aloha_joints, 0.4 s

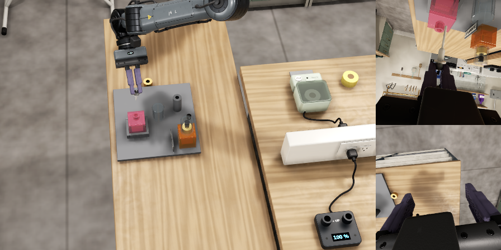R joints 16 -9 -32 81 6 -99 27, 463 16 260, 0 0 -100, 0 -100 0, 94. L joints 18 35 -52 78 -23 -100 -27, 403 417 177, 1 81 -59, -100 0 -1, 11. Torso joints 771. Base. Camera 490 1451 1474, -13 -56 -82, -98 21 1
[0.313, 0.614, -0.909, 1.353, -0.406, -1.754, -0.469, 0.12, 0.280, -0.160, -0.564, 1.410, 0.110, -1.731, 0.475, 1.00, 0.771, 0.000, 0.000, 0.000]

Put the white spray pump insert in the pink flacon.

[0.617, 0.687, -1.578, 1.314, -0.558, -1.707, -0.146, 0.00, 0.279, -0.160, -0.563, 1.410, 0.109, -1.731, 0.475, 1.00, 0.771, 0.000, 0.000, 0.000]
